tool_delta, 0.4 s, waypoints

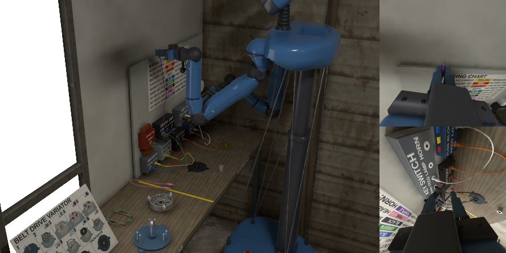R 96 984 2513, -71 69 -17, 71 68 -20, 40. L -151 563 2160, -79 12 60, 61 0 79, 11. Base. Camera 1256, 0 41 91, 100 -1 0

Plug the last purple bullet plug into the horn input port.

R489504506505486550500 L511631531502498500489 B500500500
